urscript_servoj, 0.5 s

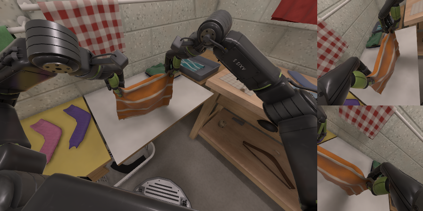R joints 86 16 -59 90 -110 80 -156, 517 53 238, 4 10 -99, 69 72 10, 0, tips 17 44 122, 22 58 126, 5 58 125, -12 52 122, -27 54 109. L joints 93 63 -57 139 80 -103 75, 368 216 232, 4 -4 -100, -100 -7 -4, 0, tips 12 -38 126, 17 -52 126, 4 -50 126, -12 -47 122, -28 -49 109. Torso joints 347. Base. Head 12 48. Camera 100 18 494, 65 14 -74, 21 -98 0
servoj([1.5079, 0.2774, -1.0280, 1.5777, -1.9219, 1.3982, -2.7213]) # right
rq_move(255) # right
set_thumb([0.017, 0.044, 0.122]) # right
set_index([0.022, 0.058, 0.126]) # right
set_middle([0.005, 0.058, 0.125]) # right
set_ring([-0.012, 0.052, 0.122]) # right
set_little([-0.027, 0.054, 0.109]) # right
servoj([1.6258, 1.0970, -0.9863, 2.4241, 1.3888, -1.7899, 1.3078]) # left
rq_move(255) # left
set_thumb([0.012, -0.038, 0.126]) # left
set_index([0.017, -0.052, 0.126]) # left
set_middle([0.004, -0.050, 0.126]) # left
set_ring([-0.012, -0.047, 0.122]) # left
set_little([-0.028, -0.049, 0.109]) # left
set_torso([0.347])
set_base([0.000, 0.000, 0.0000])
set_head([0.2102, 0.8368])

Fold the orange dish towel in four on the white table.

servoj([1.4983, 0.2735, -1.0401, 1.5839, -1.9429, 1.3888, -2.7058]) # right
set_thumb([0.018, 0.060, 0.115]) # right
set_index([0.020, 0.045, 0.121]) # right
set_middle([0.004, 0.052, 0.123]) # right
set_little([-0.027, 0.055, 0.109]) # right
servoj([1.6758, 1.0601, -1.0385, 2.4210, 1.3793, -1.8473, 1.3398]) # left
set_thumb([0.018, -0.067, 0.113]) # left
set_index([0.020, -0.035, 0.119]) # left
set_middle([0.005, -0.041, 0.121]) # left
set_torso([0.348])
set_base([0.000, 0.000, -0.0003])
